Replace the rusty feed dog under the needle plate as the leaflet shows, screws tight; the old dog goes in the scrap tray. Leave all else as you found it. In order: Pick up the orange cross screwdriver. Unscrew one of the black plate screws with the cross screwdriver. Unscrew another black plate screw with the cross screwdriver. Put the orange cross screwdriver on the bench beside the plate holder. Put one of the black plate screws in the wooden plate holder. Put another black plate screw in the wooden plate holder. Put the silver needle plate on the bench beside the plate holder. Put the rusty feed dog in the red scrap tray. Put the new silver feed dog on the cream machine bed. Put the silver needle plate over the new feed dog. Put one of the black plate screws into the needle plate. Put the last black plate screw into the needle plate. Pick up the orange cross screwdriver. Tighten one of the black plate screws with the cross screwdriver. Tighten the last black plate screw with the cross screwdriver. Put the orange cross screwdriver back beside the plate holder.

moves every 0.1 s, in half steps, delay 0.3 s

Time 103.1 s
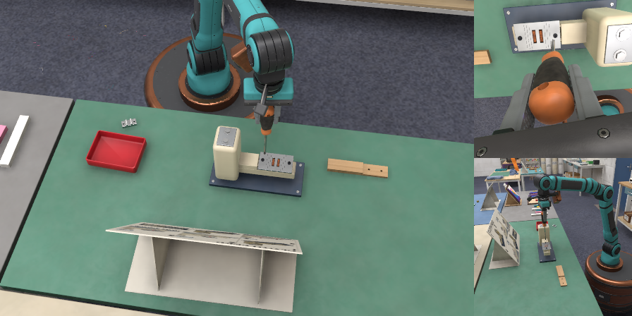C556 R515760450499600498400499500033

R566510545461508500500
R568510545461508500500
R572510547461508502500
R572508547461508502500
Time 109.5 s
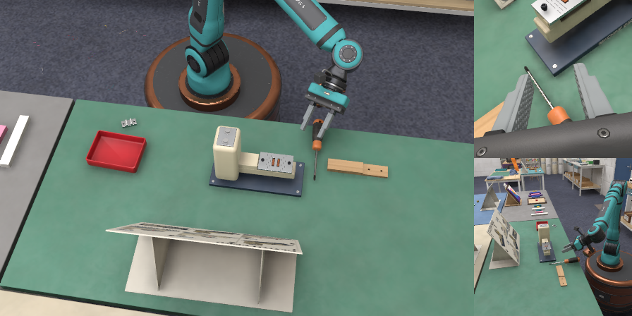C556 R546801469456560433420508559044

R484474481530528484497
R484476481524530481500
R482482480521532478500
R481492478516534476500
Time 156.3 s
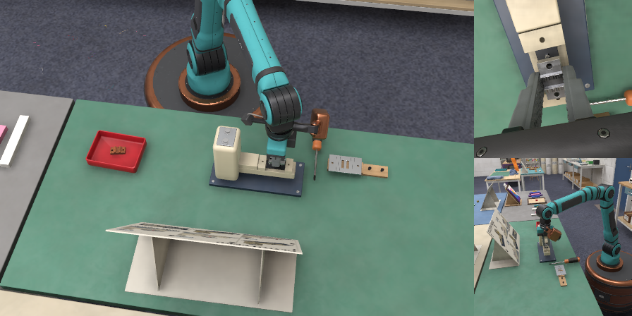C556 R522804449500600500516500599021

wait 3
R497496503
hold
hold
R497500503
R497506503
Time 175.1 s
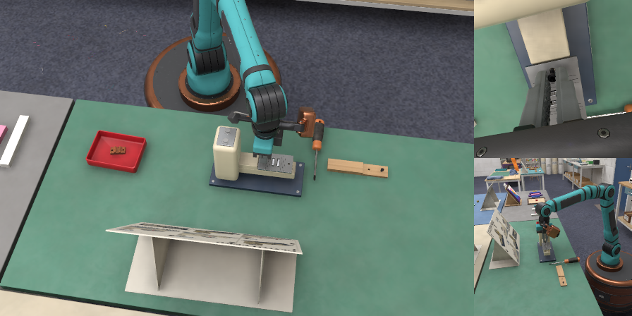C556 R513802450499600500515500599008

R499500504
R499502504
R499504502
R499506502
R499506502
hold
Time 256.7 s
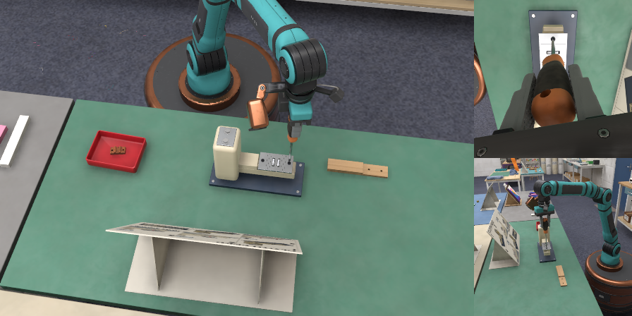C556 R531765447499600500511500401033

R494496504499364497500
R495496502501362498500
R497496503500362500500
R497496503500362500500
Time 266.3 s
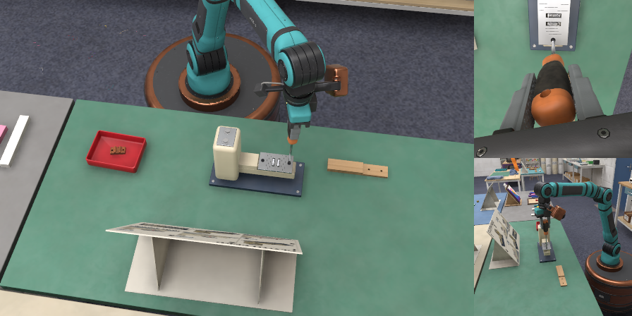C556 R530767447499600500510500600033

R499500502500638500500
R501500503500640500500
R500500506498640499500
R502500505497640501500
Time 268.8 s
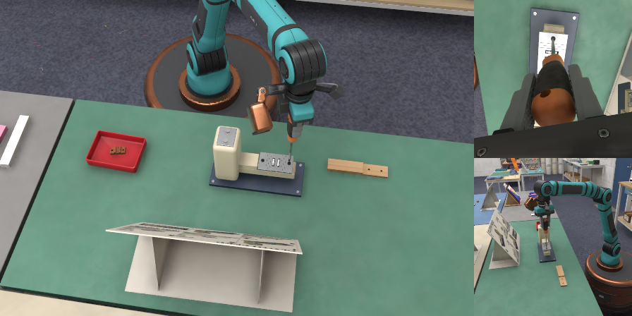C556 R531765447499600500526500403033

R497496503500362500500
R497498503500364500500
R499496504500364500500
R495496502501364498500
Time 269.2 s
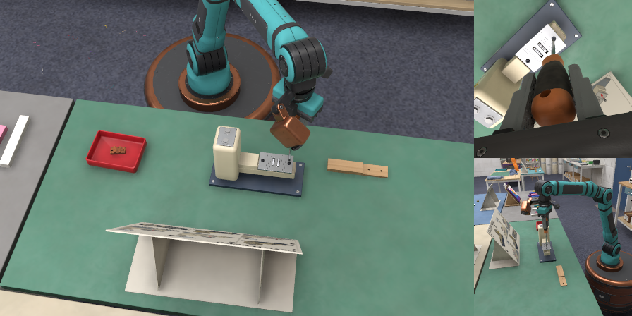C556 R531764448499600500586500449033

R494498500501362498500
R494498500501362498500
R497496503500362500500
R497496501500364500500
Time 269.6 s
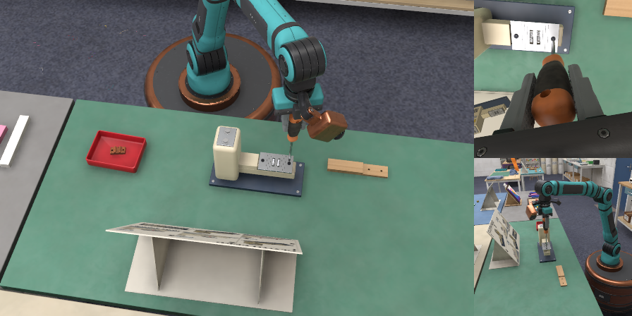C556 R530765448499600500597501524033

R500496500502364501500
R498496499502364501500
R498496499502362501500
R497496501500362500500
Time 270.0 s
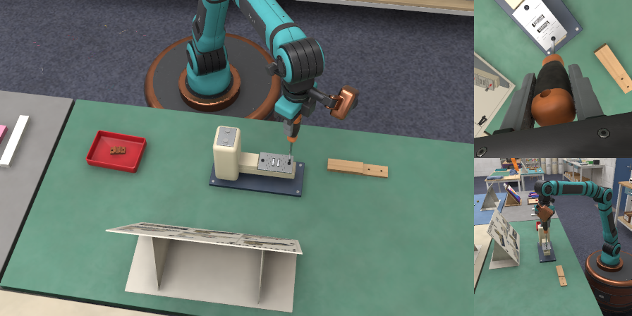C556 R530765447500600499543501590033

R499496502500362500500
R499496502500362500500
R499496502500362500500
R502496501501364503500
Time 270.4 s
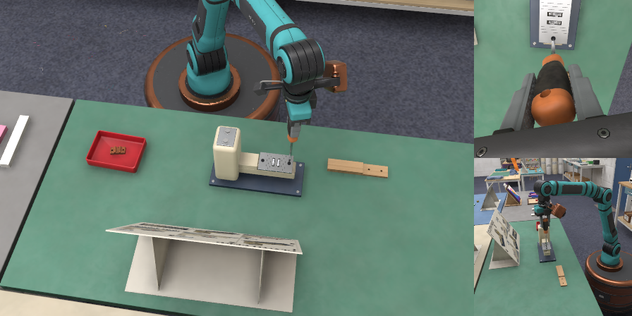C556 R530765447500600500467500594033

R501496503499364502500
R501498503499370502500
R497504503500406500500
R497508503500448500500
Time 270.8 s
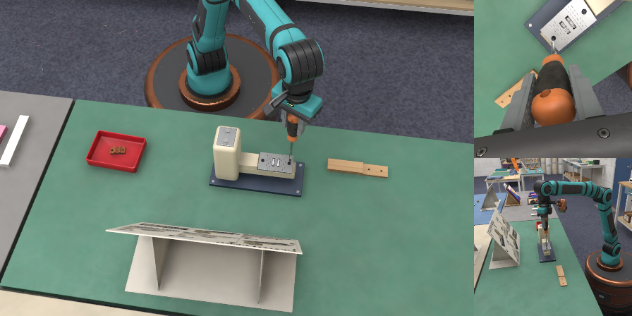C556 R530765447500600500410500543033

R497512501
R501512503499504502500
R497508501500544500500
R497504503500586500500
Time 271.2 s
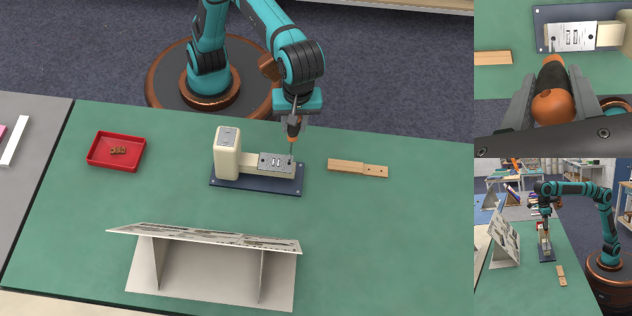C556 R530766447500600500400500494033

R495500502501618498500
R499500502500632500500
R499500504500636500500
R499500504500638500500
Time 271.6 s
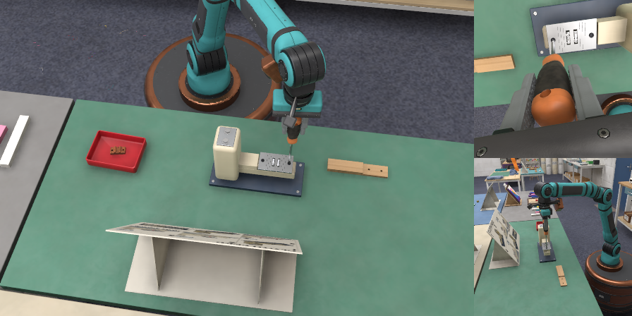C556 R530767447499600500402499521033

R496500505499638497500
R496500505499640497500
R496500505499640497500
R500500504498640499500
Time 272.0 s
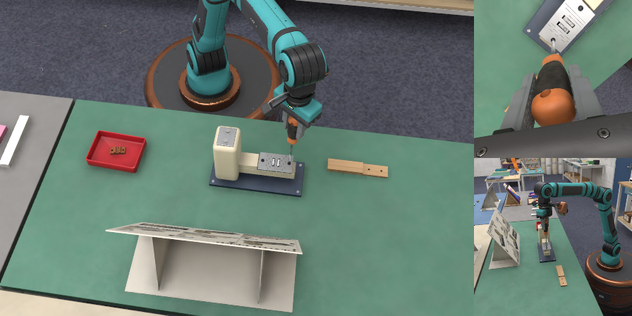C556 R530767447498600500436499577033

R500500504498638499500
R500500504498638499500
R497500503499638497500
R497500503499638497500
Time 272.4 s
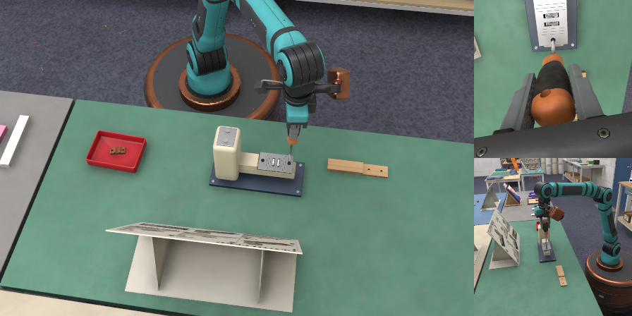C556 R530767447499600500510500599033

R497500503499638497500
R500500504498638499500
R504500501499640502500
R501500503500640500500
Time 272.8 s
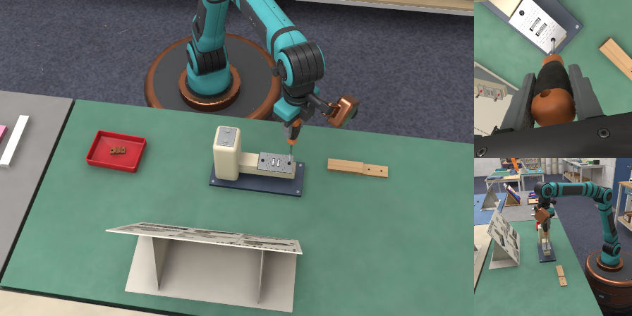C556 R530767447500600500577500563033

R502500501500640500500
R499500504498638499500
R499500504498638499500
R500500500500638500500
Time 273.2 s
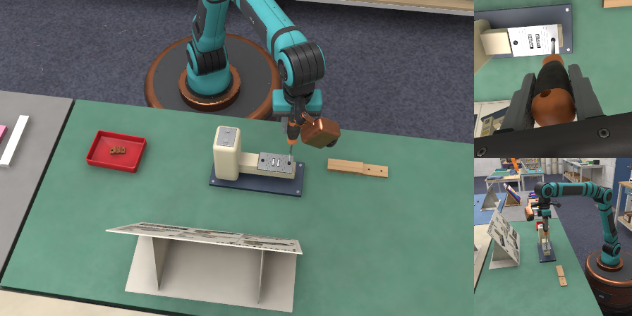C556 R531767447499600500599501490033

R500500500500638500500
R500498500500632500500
R499494502500596500500
R499488502
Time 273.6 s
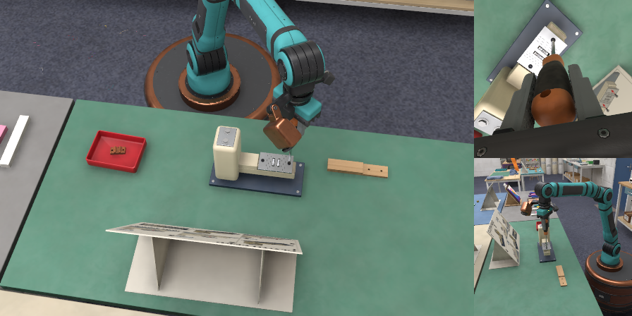C556 R531767447500600499555499417033

R497482501
R497480503
R497484503
hold
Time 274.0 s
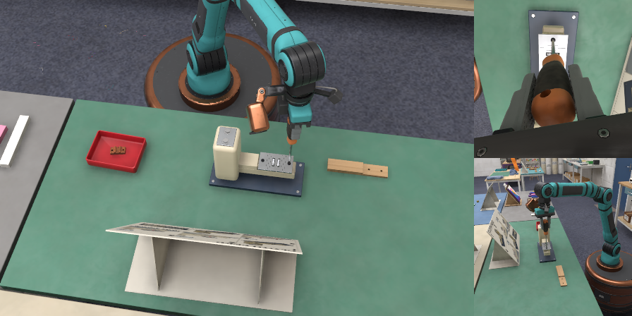C556 R531767447500600500508500400033

hold
hold
R499496504500456500500
R499496504500412500500
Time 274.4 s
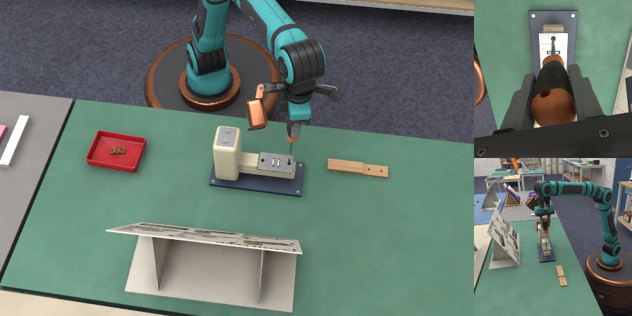C556 R531765447500600500507500400033

R499496504500378500500
R499496504500368500500
R496496505498364499500
R496496505498362499500
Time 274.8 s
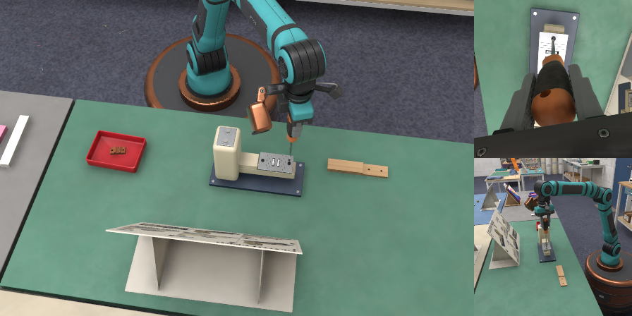C556 R531765447500600500526500403033

R497496503500362500500
R497496503500364500500
R497498503500364500500
R495498502501362498500
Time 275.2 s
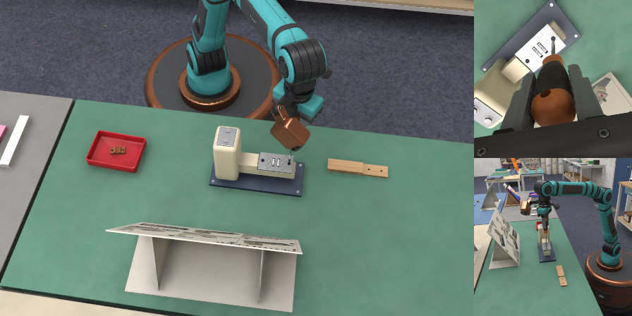C556 R531765448500600500586500448033

R495496502501362498500
R498496499502362501500
R497498503500364500500
R497498503500364500500
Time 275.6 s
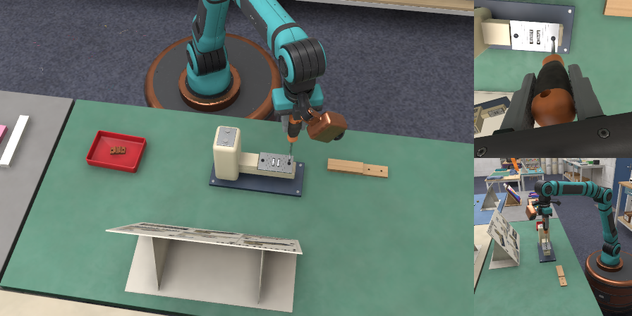C556 R530765448500600499594500534033

R497496503500362500500
R498496499502362501500
R498496499502362501500
R498498499502364501500
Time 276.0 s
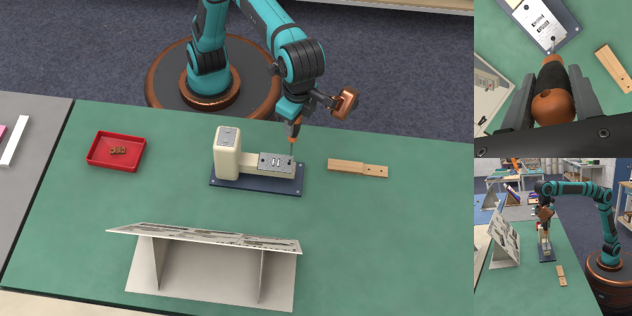C556 R530765448500600499543501590033

R498496499502364501500
R497496501500362500500
R499496502500362500500
R499496502500362500500
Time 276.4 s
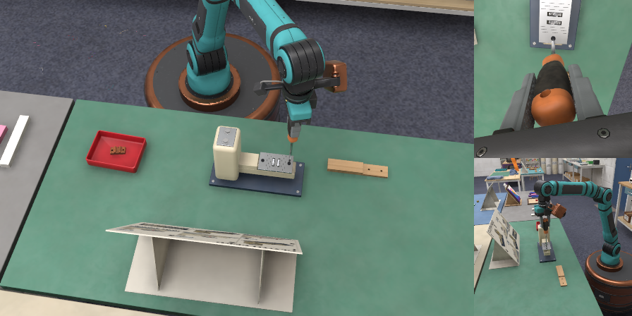C556 R530765447500600500476500597033

R500496504499364502500
R501498503499370502500
R501504503499406502500
R499508502
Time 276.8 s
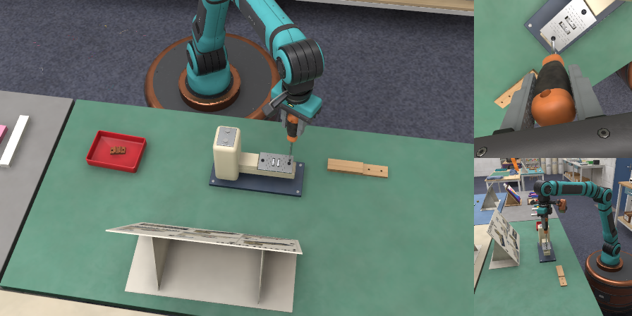C556 R530765447500600500414500552033

R499514502
R497514501500504500500
R497508503500542500500
R497504501500584500500
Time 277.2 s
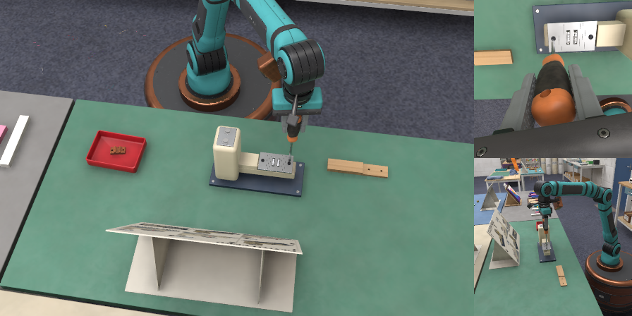C556 R530766447500600500400500495033

R499502502500618500500
R495502502501634498500
R495502502501638498500
R496502505499638497500
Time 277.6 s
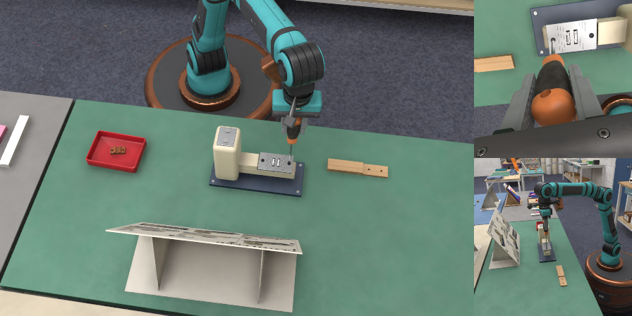C556 R530767447499600499401499512033

R499502504500638500500
R499502504500638500500
R496502505499638497500
R496502505499640497500
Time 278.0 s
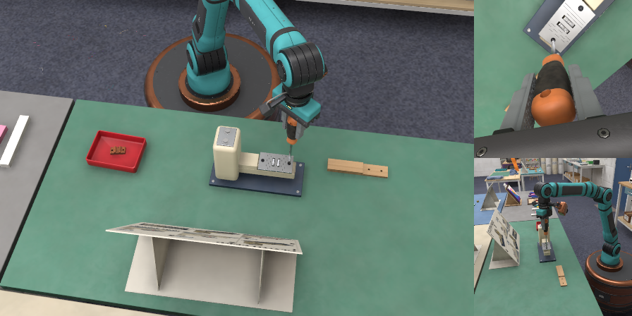C556 R530767447500600500436500577033

R500502506498640499500
R500502504500640500500
R500502504500638500500
R497502503501630498500
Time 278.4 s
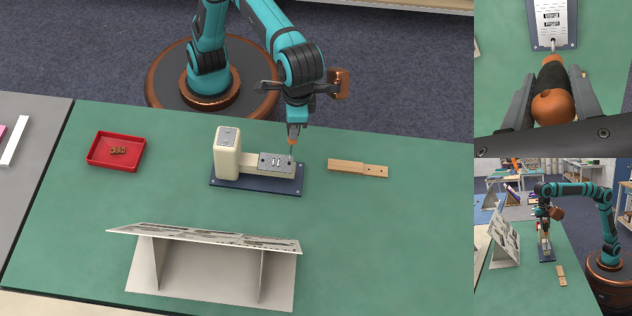C556 R530767447500600500509500600033

R501502503500594500500
R499502502500554500500
hold
hold
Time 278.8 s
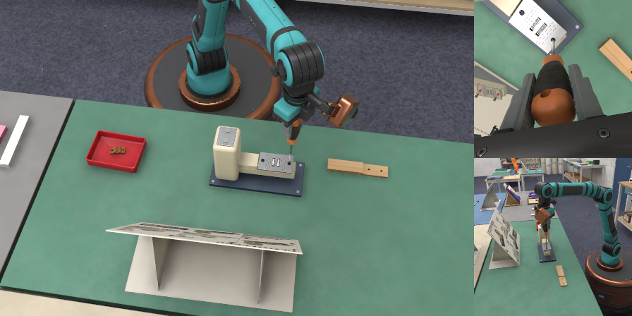C556 R530767447500600500581500558033

hold
hold
R499502502500522500500
R499502502500544500500
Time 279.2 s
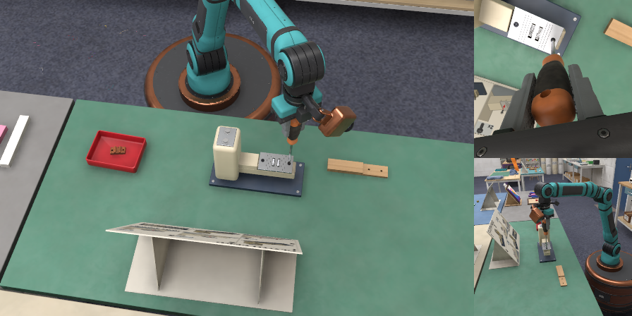C556 R530767448500600500589500545033

R499502502500562500500
R500502504498568499500
R499502504498568499500
R499502504498570499500
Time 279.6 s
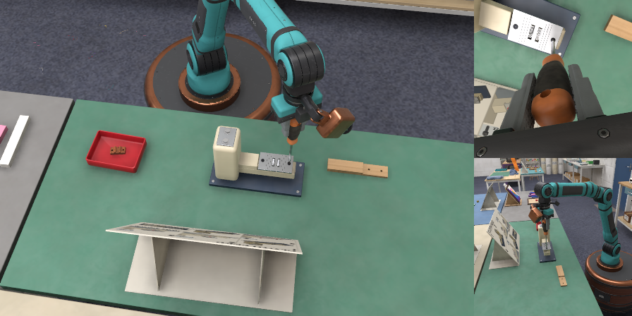C556 R530767447500600500594500533033

R499502502500570500500
R499502502500570500500
R499502502500570500500
R499502502500570500500
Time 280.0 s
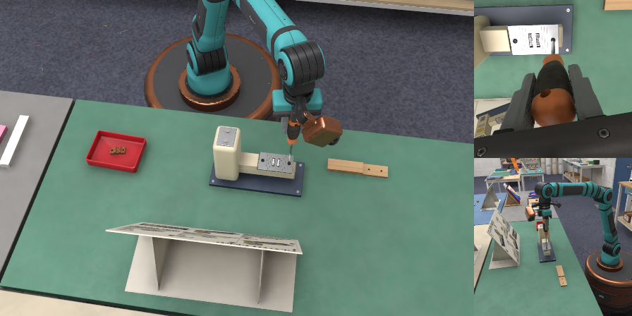C556 R530767448500600499600500500033

R499502502500572500500
R499502502500572500500
R499502502500572500500
R500502500500572500500
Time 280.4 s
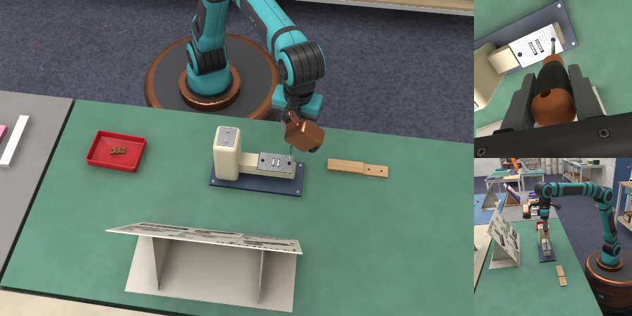C556 R531767448500600499593500462033

R497502501501572498500
R497502501501568498500
R496502500501552498500
R499502502500530500500
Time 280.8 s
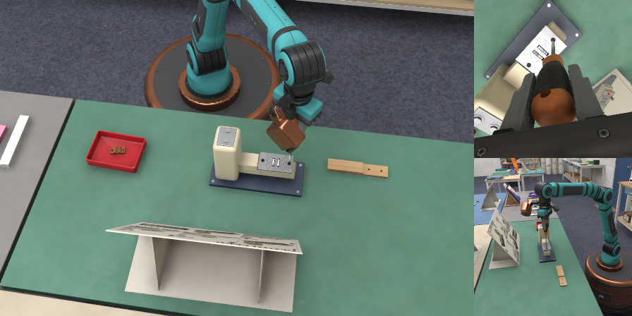C556 R531767447499600500568500426033

hold
hold
hold
hold
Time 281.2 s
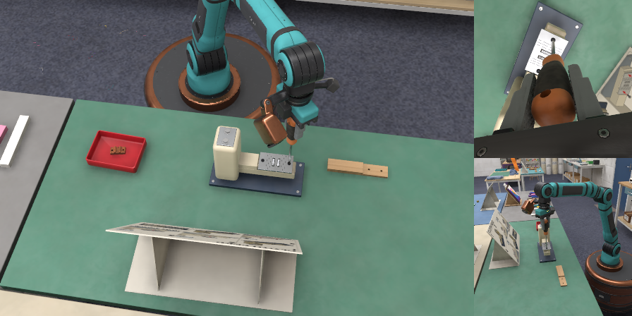C556 R531767447500600500548500412033

R499502502500524500500
R499502502500544500500
R499502502500560500500
R497502501501564498500
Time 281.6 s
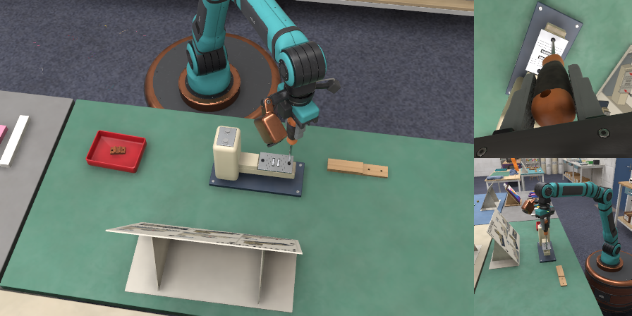C556 R531767447499600500547500412033

R497502501501566498500
R496502500501562498500
R499502502500548500500
hold
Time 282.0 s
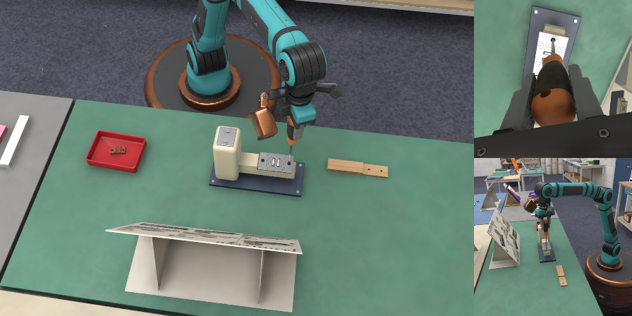C556 R531767447499600499524500403033

hold
hold
hold
R497502501501528498500
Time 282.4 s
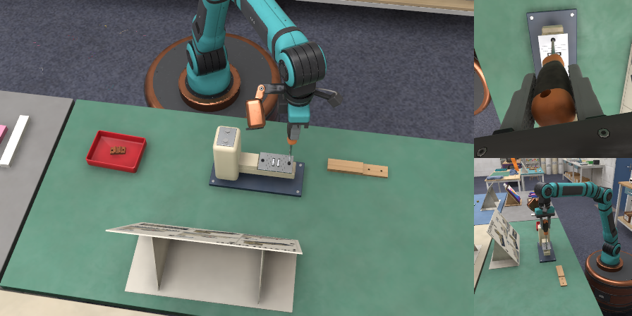C556 R531767447499600499499499400033

R497502501501550498500
R496502500501568498500
R496502500501570498500
R496502500501554498500
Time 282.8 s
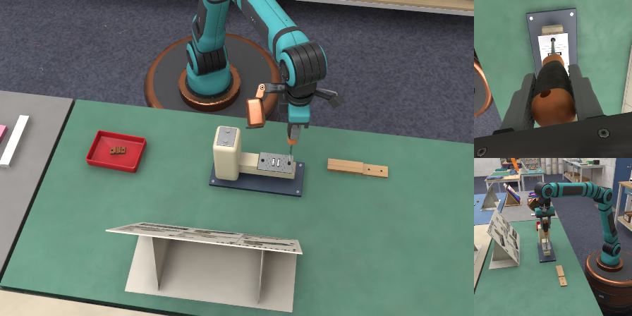C556 R531767447499600499496499400033

hold
R499502502500518500500
hold
hold
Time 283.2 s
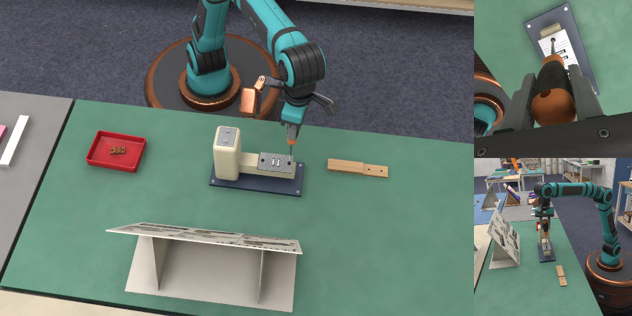C556 R531767447500600500463500407033

hold
R497502503501504498500
R497500503501500498500
R497492503
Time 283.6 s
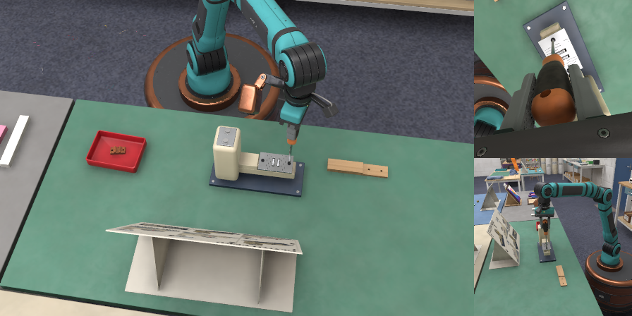C556 R531767447499600500460499408033

R499482504500500500500
R500470511
R499458519
R509454531500496504500
